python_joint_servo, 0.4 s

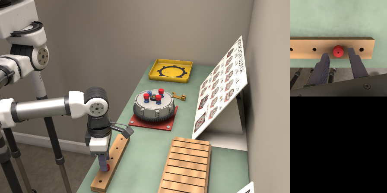R joints 93 90 -91 119 -91 90 13, 596 -233 55, 0 0 -100, 23 -97 0, 36. Torso joints 643. Base. Camera 895 -813 685, -23 82 -53, 97 25 -3
arm.servo_j([1.619, 1.562, -1.581, 2.078, -1.582, 1.565, 0.228])
arm.gripper.move(0.036)
torso.move(0.643)
base.move(0.000, 0.000, 0.000)

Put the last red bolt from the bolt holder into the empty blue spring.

arm.servo_j([1.614, 1.542, -1.620, 2.073, -1.619, 1.542, 0.231])
arm.gripper.move(0.000)
